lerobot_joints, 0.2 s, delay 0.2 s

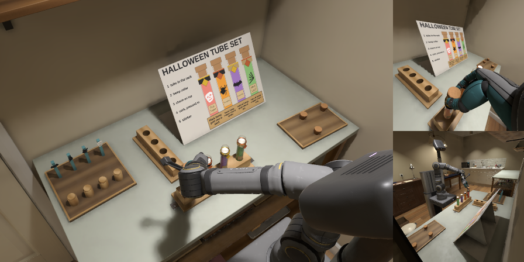R joints -19 -10 21 124 -48 66 147, 406 122 175, 50 13 -85, 25 -97 0, 13, tips 16 21 104, 14 56 105, 6 38 53. Torso joints 503. Base. Camera -71 432 960, 55 -39 -74, -58 -82 0
{"j1.pos": -19.3, "j2.pos": -9.6, "j3.pos": 21.3, "j4.pos": 123.6, "j5.pos": -48.0, "j6.pos": 65.9, "j7.pos": 147.4, "grip.pos": 16, "thumb_x.pos": 15.7, "thumb_y.pos": 21.2, "thumb_z.pos": 104.1, "index_x.pos": 13.5, "index_y.pos": 56.3, "index_z.pos": 105.2, "middle_x.pos": 5.5, "middle_y.pos": 37.5, "middle_z.pos": 53.0, "t1.pos": 503.2, "forward.pos": 0.0, "left.pos": 0.0, "turn_left.pos": 0.0}

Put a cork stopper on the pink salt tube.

{"j1.pos": -19.4, "j2.pos": -10.4, "j3.pos": 21.3, "j4.pos": 123.0, "j5.pos": -47.3, "j6.pos": 66.7, "j7.pos": 146.4, "grip.pos": 0, "thumb_x.pos": 15.0, "thumb_y.pos": 38.2, "thumb_z.pos": 99.0, "index_x.pos": 15.7, "index_y.pos": 38.2, "index_z.pos": 99.2, "middle_x.pos": 5.5, "middle_y.pos": 37.5, "middle_z.pos": 52.9, "t1.pos": 503.3, "forward.pos": 0.0, "left.pos": -0.2, "turn_left.pos": 0.0}
